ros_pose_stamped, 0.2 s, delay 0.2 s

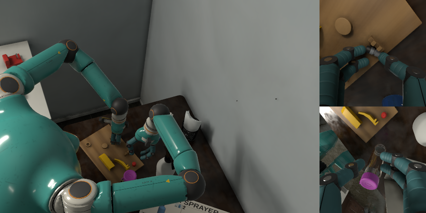R 383 -105 896, -31 2 -95, 73 -64 -25, 26, tips 0 -22 146, 12 21 147, -12 21 147. L 424 81 709, -3 -3 -100, 75 66 -4, 18, tips 0 18 145, 12 -20 147, -12 -13 145. Base. Camera -138 -643 2300, 42 39 -82, 78 -62 11
right_pose: {position: {x: 0.3827, y: -0.1052, z: 0.8962}, orientation: {x: -0.896, y: -0.417, z: 0.136, w: 0.075}}
right_gripper: {position: 0.0260}
right_thumb: {thumb_x: 0.0000, thumb_y: -0.0222, thumb_z: 0.1456}
right_index: {index_x: 0.0115, index_y: 0.0208, index_z: 0.1467}
right_middle: {middle_x: -0.0115, middle_y: 0.0210, middle_z: 0.1469}
left_pose: {position: {x: 0.4244, y: 0.0814, z: 0.7093}, orientation: {x: -0.410, y: -0.912, z: 0.019, w: 0.007}}
left_gripper: {position: 0.0176}
left_thumb: {thumb_x: 0.0000, thumb_y: 0.0181, thumb_z: 0.1451}
left_index: {index_x: 0.0115, index_y: -0.0197, index_z: 0.1465}
left_middle: {middle_x: -0.0115, middle_y: -0.0134, middle_z: 0.1453}
base: {forward: 0.0000, left: 0.0000, turn_left: 0.000}

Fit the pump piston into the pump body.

right_pose: {position: {x: 0.3828, y: -0.1052, z: 0.8964}, orientation: {x: -0.896, y: -0.417, z: 0.136, w: 0.075}}
right_gripper: {position: 0.0262}
right_thumb: {thumb_x: 0.0000, thumb_y: -0.0220, thumb_z: 0.1455}
right_index: {index_x: 0.0115, index_y: 0.0207, index_z: 0.1467}
right_middle: {middle_x: -0.0115, middle_y: 0.0208, middle_z: 0.1468}
left_pose: {position: {x: 0.4254, y: 0.0766, z: 0.7097}, orientation: {x: -0.392, y: -0.920, z: 0.019, w: 0.008}}
left_gripper: {position: 0.0013}
left_thumb: {thumb_x: 0.0000, thumb_y: 0.0127, thumb_z: 0.1435}
left_index: {index_x: 0.0115, index_y: -0.0135, index_z: 0.1447}
left_middle: {middle_x: -0.0115, middle_y: -0.0114, middle_z: 0.1450}
base: {forward: 0.0000, left: -0.0002, turn_left: 0.000}
